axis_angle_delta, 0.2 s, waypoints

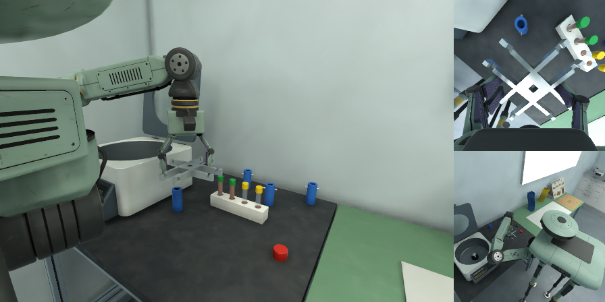R 526 -27 184, 0 -1 -100, 63 -78 0, 97. Base. Camera 68 -323 385, 89 36 -27, 38 -92 2

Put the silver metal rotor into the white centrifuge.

position: 1.0 3.5 1.5; rotation: 0.35 0.16 0.92 1.0; gripper: 8.7
base: 0.0 0.0 0.0
